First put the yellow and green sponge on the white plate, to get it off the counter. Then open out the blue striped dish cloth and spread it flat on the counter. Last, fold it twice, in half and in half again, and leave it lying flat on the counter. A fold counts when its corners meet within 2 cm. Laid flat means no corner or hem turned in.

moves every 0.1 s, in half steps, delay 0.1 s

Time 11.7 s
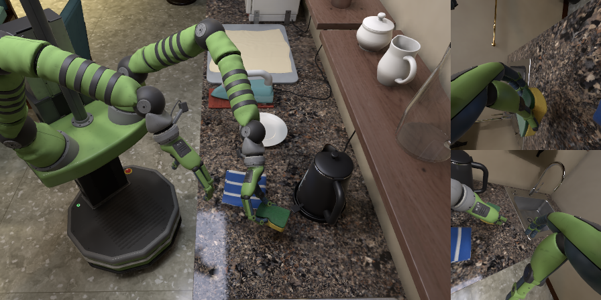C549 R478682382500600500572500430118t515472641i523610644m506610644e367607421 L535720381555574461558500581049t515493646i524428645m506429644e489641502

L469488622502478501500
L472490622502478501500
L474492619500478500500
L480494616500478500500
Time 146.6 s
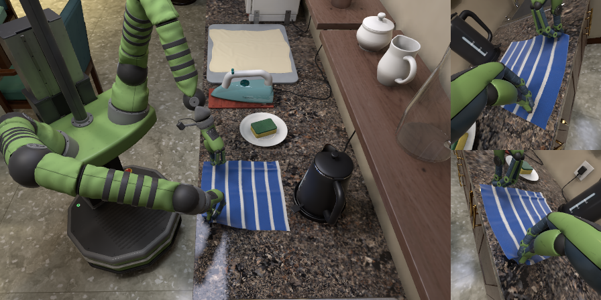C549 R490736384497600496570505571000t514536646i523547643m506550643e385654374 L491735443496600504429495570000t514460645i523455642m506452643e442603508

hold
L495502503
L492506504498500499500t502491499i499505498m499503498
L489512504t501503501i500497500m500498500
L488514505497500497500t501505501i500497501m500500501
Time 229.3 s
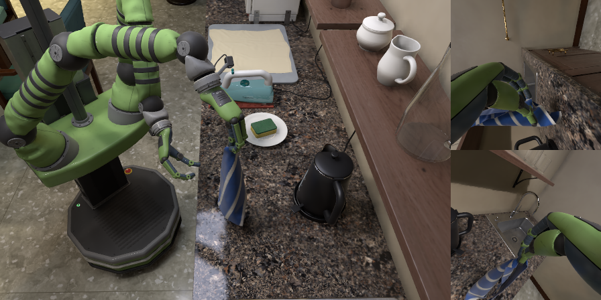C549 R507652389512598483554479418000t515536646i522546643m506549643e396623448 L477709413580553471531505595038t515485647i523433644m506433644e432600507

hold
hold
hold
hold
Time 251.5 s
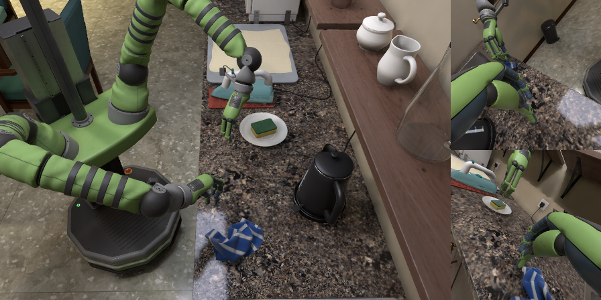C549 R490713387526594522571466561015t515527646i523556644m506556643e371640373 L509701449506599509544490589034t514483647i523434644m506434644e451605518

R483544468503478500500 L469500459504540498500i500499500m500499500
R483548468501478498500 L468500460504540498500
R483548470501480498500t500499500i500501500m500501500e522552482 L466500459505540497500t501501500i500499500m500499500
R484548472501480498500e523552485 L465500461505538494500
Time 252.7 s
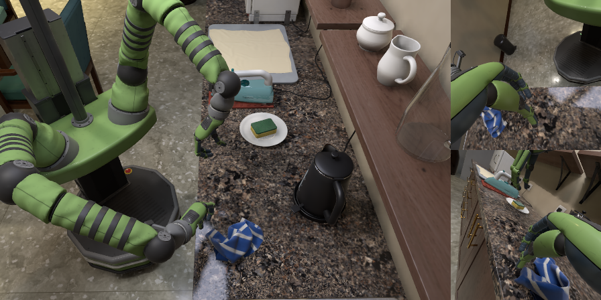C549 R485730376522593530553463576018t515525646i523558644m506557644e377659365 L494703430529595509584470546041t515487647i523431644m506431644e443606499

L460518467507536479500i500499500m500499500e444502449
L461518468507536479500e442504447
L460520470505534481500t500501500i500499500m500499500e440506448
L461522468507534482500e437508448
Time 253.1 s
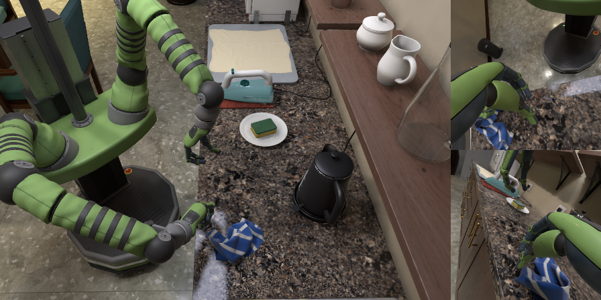C549 R485730376522593530553463576018t515525646i523558644m506557644e377659365 L489706424541591505587459527042t515488647i523430644m507430644e434606491

L461522468505534481500i500499500m500499500e435512447
L461524468507534482500e434514448
L460524470505532481500t500501500i500499500e430516450
L460524470505532481500e429518451
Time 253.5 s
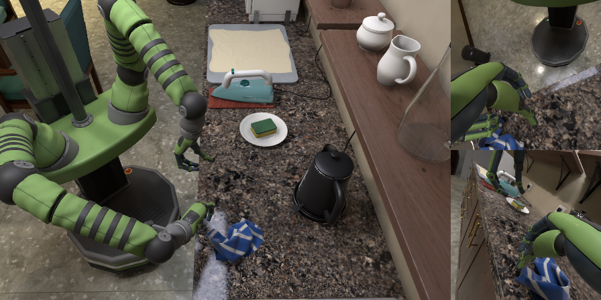C549 R485730376522593530553463576018t515525646i523558644m506557644e377659365 L484710419550586500586450510044t515489647i523429644m507429644e424607483

L461524468505532481500m500499500e426522452
L460524467507532482500e426526452
L461526465505530481500t500501500i500499500e423528452
L461528465502524478500e415530456
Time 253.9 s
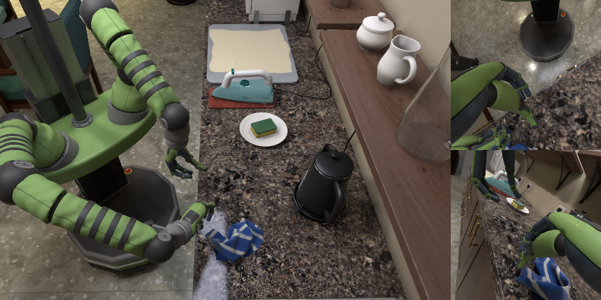C549 R485730376522593530553463576018t515525646i523558644m506557644e377659365 L478713413558581493581442493046t515489647i523429644m507429644e413610476

L461532465498520475500m500499500e408534458
L457538464494516472500e399542459
L455544463493514471500e392552458
L456548459492512472500e388564454
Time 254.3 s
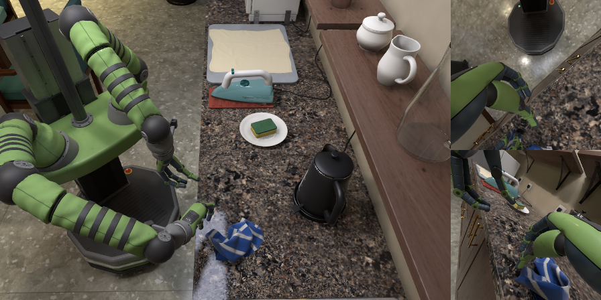C549 R485730376522593530553463576018t515525646i523558644m506557644e377659365 L472718407567573485571431485048t515490647i523428644m507428644e398615470

L459552458493512474500t500501500i500499500e393570453
L459554458493512474500
L458556460493510474500
L457554462492510475500
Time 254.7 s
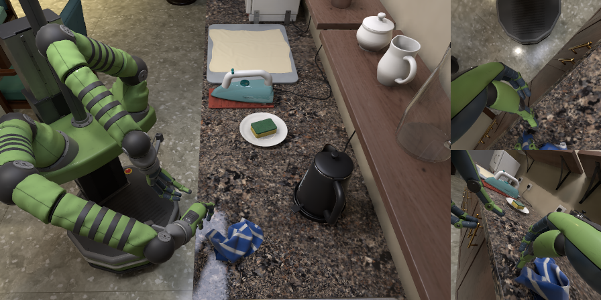C549 R485730376522593530553463576018t515525646i523558644m506557644e377659365 L466726399576561478559421483049t515491647i523427644m507428644e381625463

L458552463492510478500m499499500
L460550464494510479500
L466542469494508482500
L477526481497506487500
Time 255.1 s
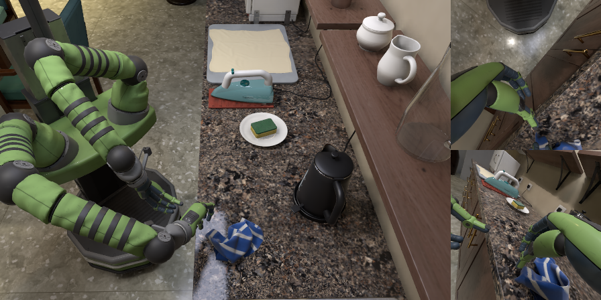C549 R485730376522593530553463576018t515525646i523558644m506557644e377659365 L460734392582551472548414484049t515491647i523427644m506427644e371634459

Lt500500499
hold
hold
hold
Lt500501500
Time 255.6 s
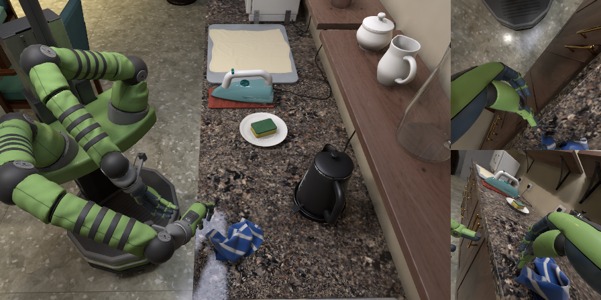C549 R485730376522593530553463576018t515525646i523558644m506557644e377659365 L458736390583547470544412484049t515491646i523427644m506427644e366639458

hold
R501496506
L502500504
R502496507
hold
L501498506
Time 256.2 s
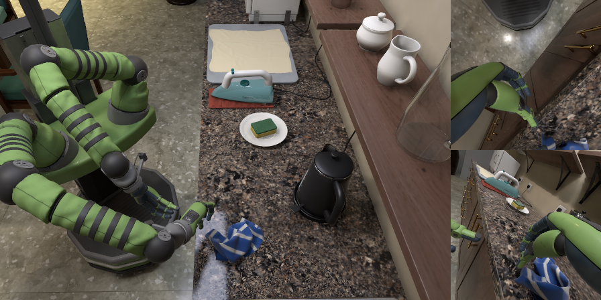C549 R485729376522593530553463576018t515525646i523558644m506557644e377659365 L458737391583547470544412484050t515491646i523427644m506427644e366638458

hold
hold
R504506498 L500498503
R511512493
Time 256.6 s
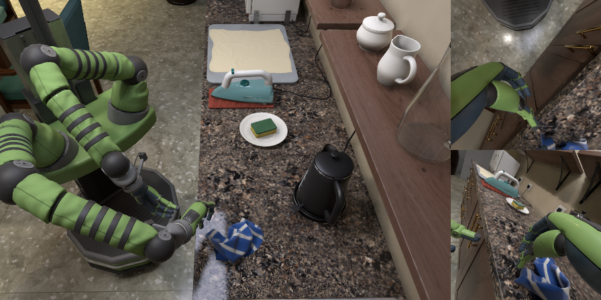C549 R485729376522593530553463576018t515525646i523558644m506557644e377659365 L458737391583547470544412484050t515491646i523427644m506427644e366638458

R515520489
R516522490
R514522493500500500500
R511520496
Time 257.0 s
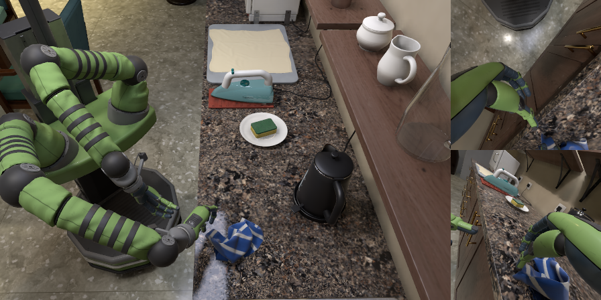C549 R487733375522593531553463576018t515525646i523558644m506557644e379662365 L458737391583547470544412484050t515491646i523427644m506427644e366638458

R508518496
R507518498
R508516496
R507516498
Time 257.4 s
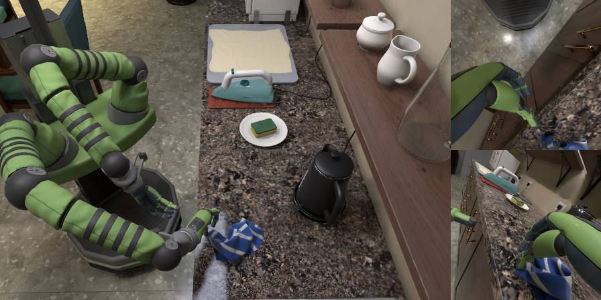C549 R489736374522593531553462576018t515525646i523558644m506557644e382666365 L458737391583547470544412484050t515491646i523427644m506427644e366638458

R508518499
R508518499
R508518499
R506516499
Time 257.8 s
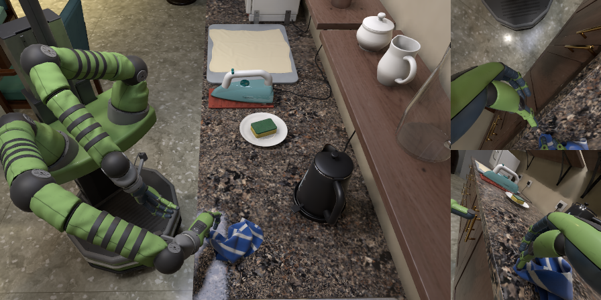C549 R490739373522593531553462576018t515525646i523558644m506557644e383669366 L458737391583547470544412484050t515491646i523427644m506427644e366638458

R504512501
hold
R497504503
R492504504t499498500
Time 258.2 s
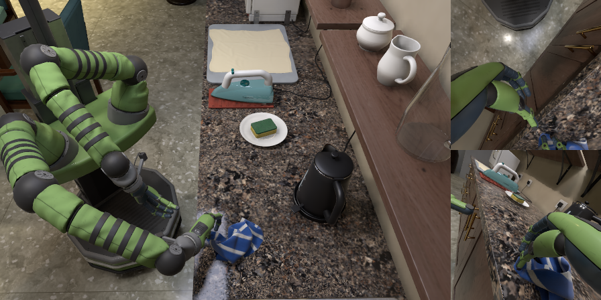C549 R491740373522593531553462576017t516526646i523558644m506557644e384670366 L458737391583547470544412484050t515491646i523427644m506427644e366638458

R485504506
R482504506
R478504508t501496500
R478504508
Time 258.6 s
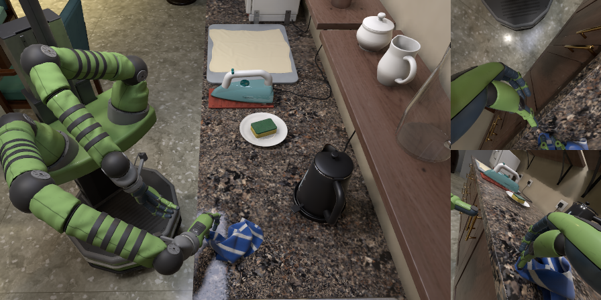C549 R489740373522593530553463576016t514527646i523558644m506557644e383669365 L458737391583547470544412484050t515491646i523427644m506427644e366638458

R477504509
R478504508t502495500
R478504508
R479502506t502494500
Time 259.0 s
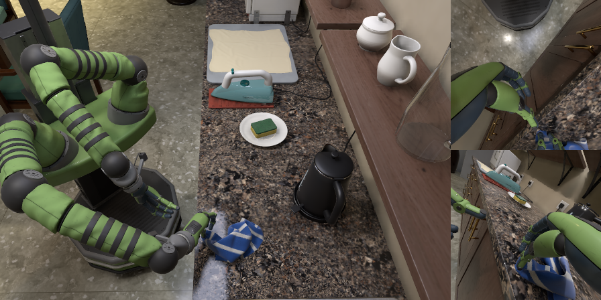C549 R486740374522593530553463576016t514526646i523558644m506557644e380667364 L458737391583547470544412484050t515491646i523427644m506427644e366638458

R479502506
R482504506
R486504507t501495500
hold
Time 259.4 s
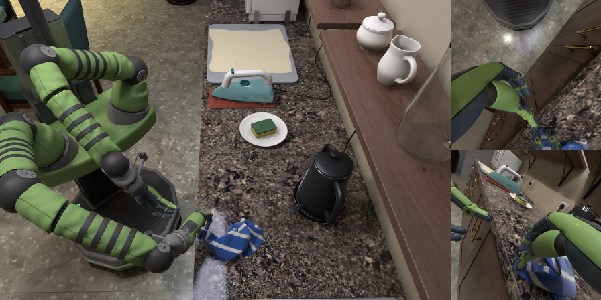C549 R483740374522593530553463576018t515525647i523558644m506557644e377665363 L458737391583547470544412484050t515491646i523427644m506427644e366638458

hold
Rt502495500
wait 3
R497498503
R499490504t501496500
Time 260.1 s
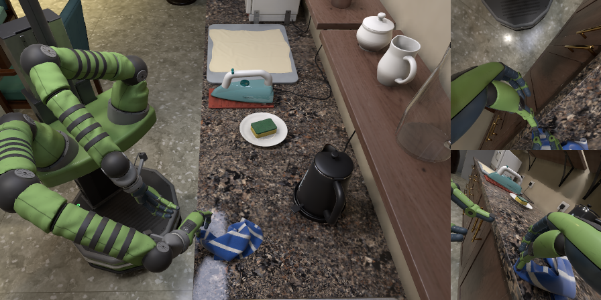C549 R483740374522593530553463576019t515524647i523558644m506557644e376664363 L458737391583547470544412484050t515491646i523427644m506427644e366638458

R499482504
R503476505
R505472504t499500500
R506472505t499503500
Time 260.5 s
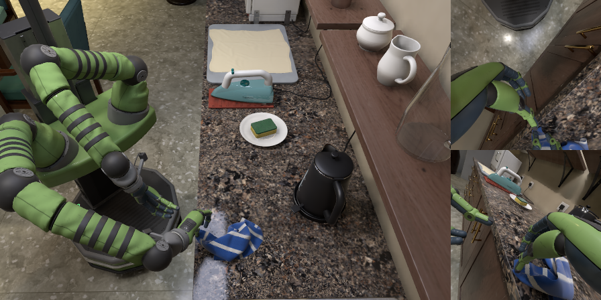C549 R483738374522593531553463576022t516520647i523558644m506557644e376663363 L458737391583547470544412484050t515491646i523427644m506427644e366638458

R509478502t499504500
R513482503
R523488501
R530490499
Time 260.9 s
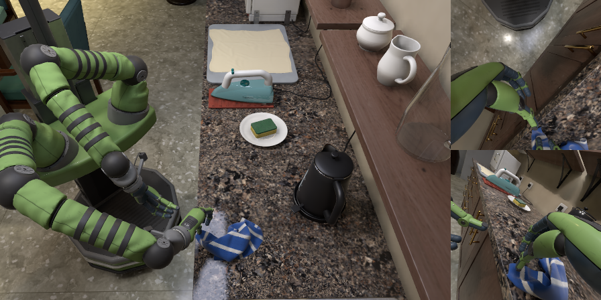C549 R484734374522593531553463576019t515524647i523558644m506557644e377662364 L458737391583547470544412484050t515491646i523427644m506427644e366638458

R533492498
R533492498
R526496503
R519502502
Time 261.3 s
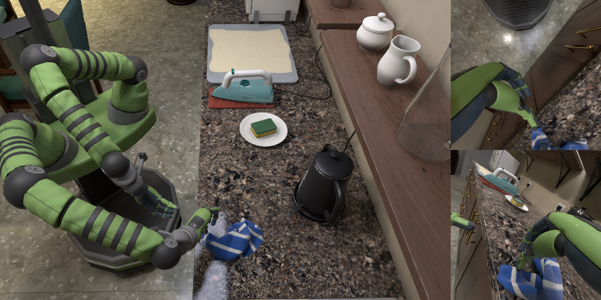C549 R489733374521593531553462576019t515524647i523558644m506557644e381665366 L458737391583547470544412484050t515491646i523427644m506427644e366638458

R513510503
R507516504
R505524504
R503526503
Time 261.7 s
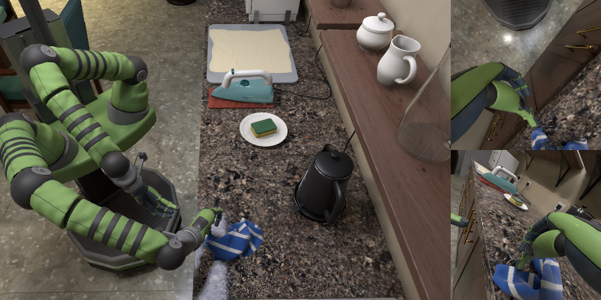C549 R491735374521593531553462576019t515524647i523558644m506557644e384667367 L458737391583547470544412484050t515491646i523427644m506427644e366638458

R503530503
R503528503
R502522504
hold
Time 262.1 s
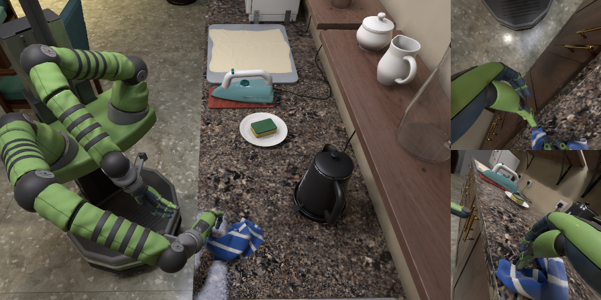C549 R492740374522593531553462576019t515524647i523558644m506557644e385670366 L458737391583547470544412484050t515491646i523427644m506427644e366638458

R495504503
R491504505
R485504506
R482502506
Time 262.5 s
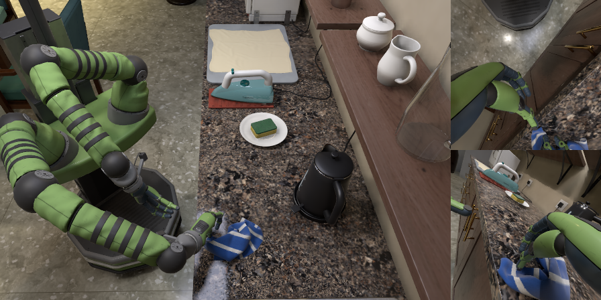C549 R491740374522593530553463576017t514526647i523558644m506557644e384670366 L458737391583547470544412484050t515491646i523427644m506427644e366638458

R476502507
R475502505t501498500
R475502505t501497500
R475502505
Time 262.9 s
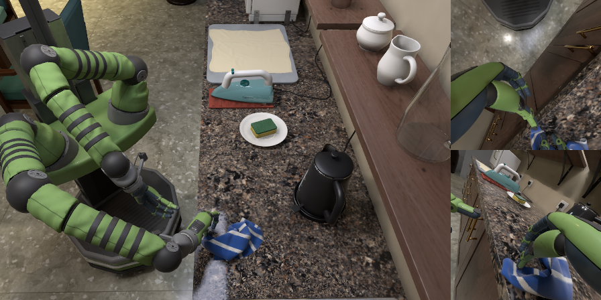C549 R488740374522593530553463576016t514526647i523558644m506557644e382668365 L458737391583547470544412484050t515491646i523427644m506427644e366638458

R475502505t501496500
R476500507
R478500505
R481500508t501496500
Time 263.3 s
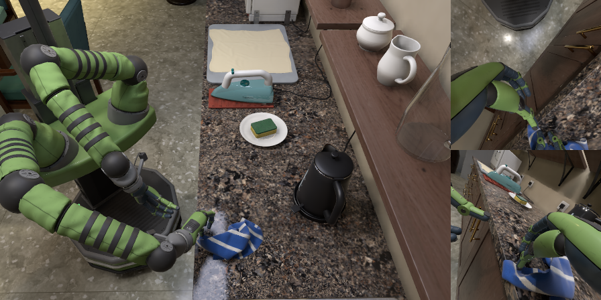C549 R485740375522593530553463576017t515526647i523558644m506557644e378666363 L458737391583547470544412484050t515491646i523427644m506427644e366638458

hold
hold
hold
hold
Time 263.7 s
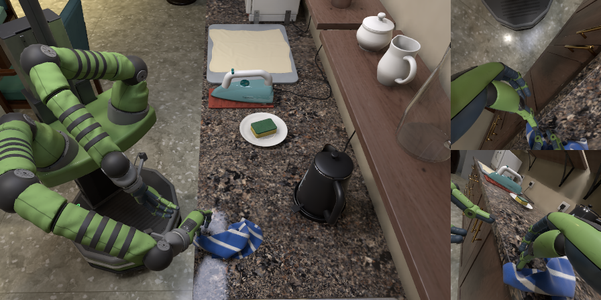C549 R483740375522593530553463576019t515524647i523558644m506557644e376664362 L458737391583547470544412484050t515491646i523427644m506427644e366638458

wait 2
R500502503
R505502504
R508502506
R511502506t501498499
R512502507
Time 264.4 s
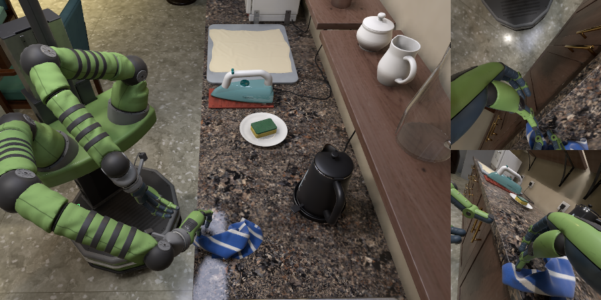C549 R484740376522593530553463576020t516523647i523558644m506557644e377665363 L458737391583547470544412484050t515491646i523427644m506427644e366638458

R514502509t500499499
R514502509
R515502507t499497499
R513500506t498496499
